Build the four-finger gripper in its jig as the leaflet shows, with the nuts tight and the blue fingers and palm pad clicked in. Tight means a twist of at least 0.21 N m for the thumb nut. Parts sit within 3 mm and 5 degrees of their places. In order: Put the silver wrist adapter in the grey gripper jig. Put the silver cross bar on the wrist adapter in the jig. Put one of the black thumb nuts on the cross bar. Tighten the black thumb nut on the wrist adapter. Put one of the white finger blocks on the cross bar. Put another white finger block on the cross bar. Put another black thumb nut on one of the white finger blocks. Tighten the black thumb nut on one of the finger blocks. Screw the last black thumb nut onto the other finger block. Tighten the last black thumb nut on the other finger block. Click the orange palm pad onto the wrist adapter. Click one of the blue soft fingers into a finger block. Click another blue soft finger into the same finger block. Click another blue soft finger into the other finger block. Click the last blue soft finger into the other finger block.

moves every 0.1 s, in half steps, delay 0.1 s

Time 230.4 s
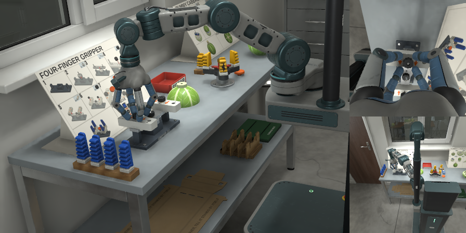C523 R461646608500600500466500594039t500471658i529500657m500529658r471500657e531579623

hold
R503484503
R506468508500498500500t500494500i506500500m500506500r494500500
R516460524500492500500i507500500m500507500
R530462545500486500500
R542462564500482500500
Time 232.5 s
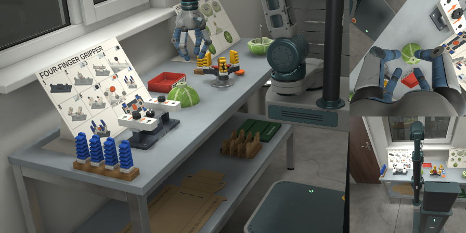C523 R509623679498600500412498548052t500465658i536500657m500535658r465500657e572551643

R561494594501474498500
R561496594501474498500
R561498594501474498500e493506529
R563500592501474498500e492508536
R563502592501474498500
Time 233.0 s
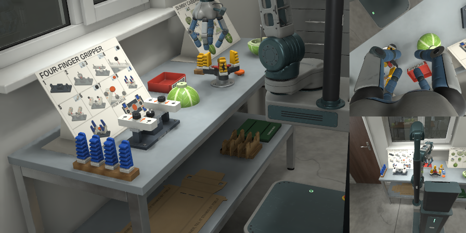C523 R527622706497600500403497523052t500465658i536500657m500535658r465500657e573551648

R561506594503474500500
R561510594503474500500
R563512592501474498500
R561516591501474498500
R560524590500476500500
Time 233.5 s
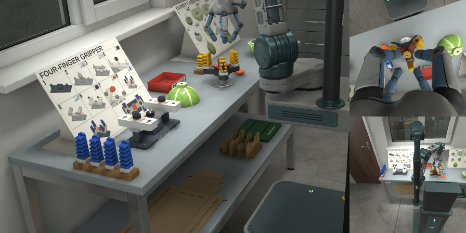C523 R543624731497600499400497498052t500465658i536500657m500535658r465500657e570552662

R560534587502476501500
R555544583502476501500e503526569
R546560569503480500500
R535574552501486498500
R519582530501492498500
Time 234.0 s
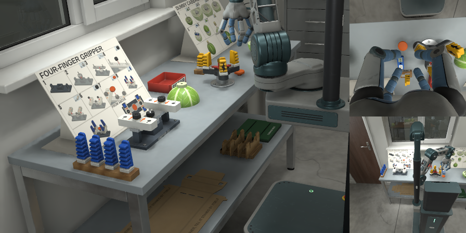C523 R557636752496600499403496477052t500465658i536500657m500535658r465500657e569558681

R506584511
R500574500
R497560497
R498542499
R498526499
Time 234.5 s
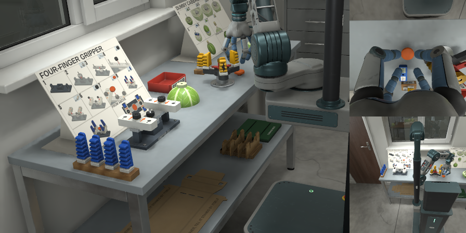C523 R559655754497600498403496475052t500465658i536500657m500535658r465500657e569563688

R498512499
hold
R500500500
hold
R500502500
R500516500
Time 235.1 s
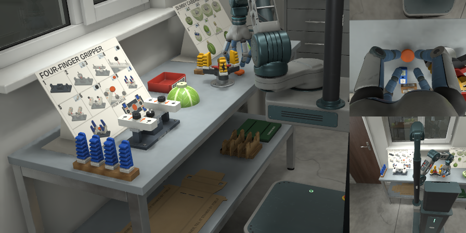C523 R559658754497600499403497475052t500465658i536500657m500535658r465500657e569564689

R500530500
R500538500
R500538500
R500528500e502514507
R498520499e503514503
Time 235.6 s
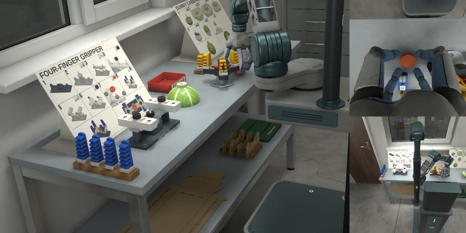C523 R559666754497600499403497475052t500465658i536500657m500535658r465500657e569566692

hold
R500504500
hold
Rt500506500i496500500m500495500r504500500
hold
Rt500506500i496500500m500495500r504500500
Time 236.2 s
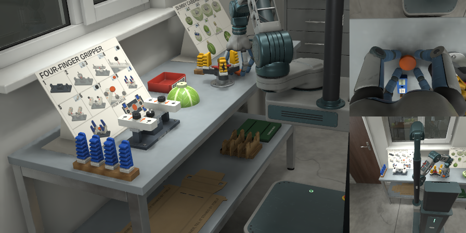C523 R559668754497600499403497475049t500466658i535500657m500535658r466500657e569568692

Rt500506500i496500501m500495500r504500501
Rt500501500i496500501m500499500r504500501
Ri495500500r501500500
R500500500t500508497i491500496m500489496r509500496
Rt500520491i475500487m500472487r526500487
Rt500529484i461500476m500458475r540500476
Rt500531482i458500472m500455470r543500471
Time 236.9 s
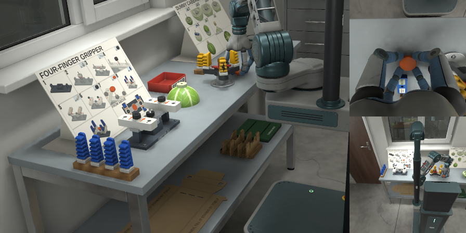C523 R559668754497600499403497475039t500472658i529500658m500530658r471500657e569568692

Rt500530483i459500473r542500472
hold
Rt500529484
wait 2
R500482500
R500462500
R500442500
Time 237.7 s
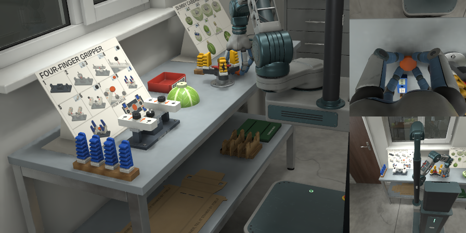C523 R559667754497600499403497475037t500474657i527500657m500530658r472500657e569567691

R500426500
R500410500
R500404500
R500410500
R498422499
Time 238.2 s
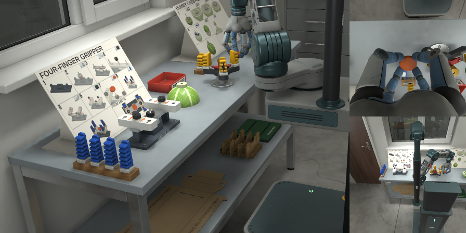C523 R559646754497600500403497475037t500474657i527500657m500530658r472500657e569561685

R494440492
R486454480
R470468458
R458476439
R448482423
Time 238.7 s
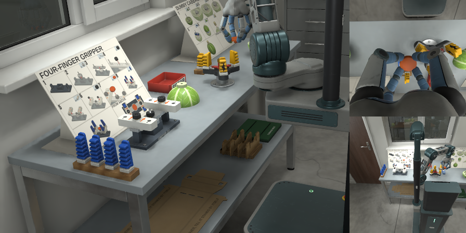C523 R556630749497600499403497475037t500474657i527500657m500530658r472500657e569556679

R440486413
R437492411
R436494409
R437498408e516496442
R437498408
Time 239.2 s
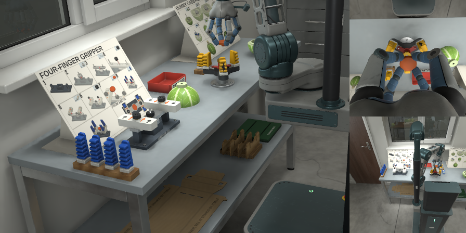C523 R540627727497600500403497475037t500474657i527500657m500530658r472500657e570552661

R439500409
R437502411499498502500
R437504411i459501473m499455470r542501472
R437504408
R436506409
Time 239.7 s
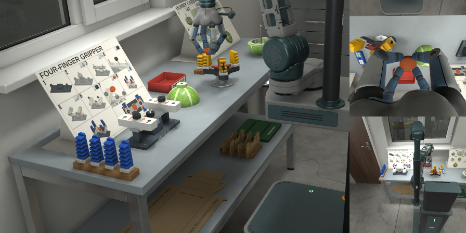C523 R523627702497600500403497474037t500474657i527500657m500530658r472500657e573551649

R439506409t500528485i459501473m499455470r542501472
R439506409i459501473m499455470r542501472
R436506409i459501473m499455470r542501472
R437508411i459501473m499455470r542501472
R437510411i459501473m499455470r542501472
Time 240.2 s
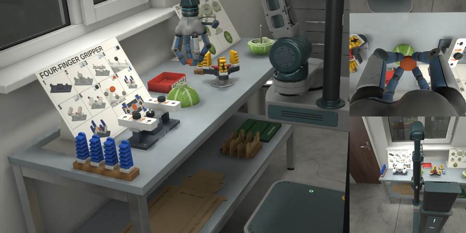C523 R507629677497600500403497474037t500474657i527500657m500530658r472500657e571552643

R439512409i459502473m499455470r542502472e470520482
R437514411i459502473m499455470r542502472
R439514409i459502473m499455470r542502472
R436514412i459502473m499455470r542502472
R438516413i459502473m499455470r542502472
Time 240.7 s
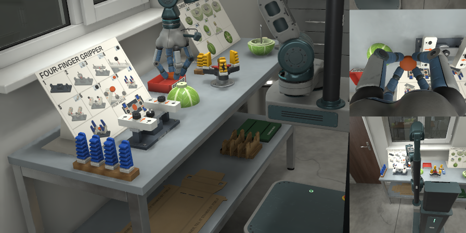C523 R490632652497600500403497474037t500474657i527500657m500530658r472500657e562556638

R440520413500498503500i459502473m499455470r542502472
R445522420i459502473m499455469r542502472
R450522430i459502473m499455469r542502472
R458524445i459502473m499455469r542502472
R469524460i459502473m499455470r542502472
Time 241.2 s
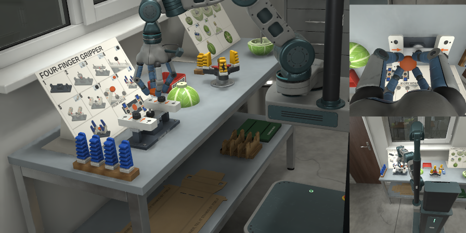C523 R475637630497600500404497474037t500474657i527500657m500530657r472500657e549563632

R481522476i459502472m499455469r542502471
R491520489i459502472m498455469r542502471
R497512497i459502472m498455469r542502471
Ri459502473m498455470r542502472
Ri459502473m498455470r542502472
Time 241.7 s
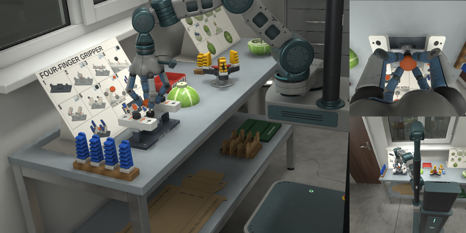C523 R470643624497600500404497474037t500474657i527500657m500530657r472500657e544566630

Ri459502472m498455469r542502471
Ri459502472m498455469r542502471
R502504501i459502472m498455469r542502471
R502510501498500499500i459502473m498455470r542502472
R502514501i459502473m498455470r542502472e497512497
R499516502i459502473m498455469r542502471e497512497
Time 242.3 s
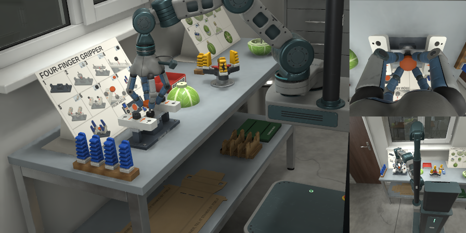C523 R471644624497600500404497474037t500474657i527500657m500530657r472500657e544566630

R500520500i459502473m498455469r542502471
R499522502i459502473m498455469r543502471
R500520500i459502472m498455469r542502471
R500522500i459502473m498455470r542502472
R500524500t500530483m500456471
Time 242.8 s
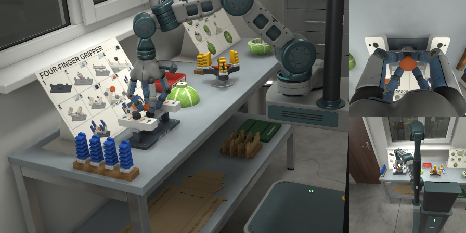C523 R470647624496600499404496474036t500474657i527500657m500529657r472500657e543568630

R500520500
R500508500
R500496500
R500494500
R500494500
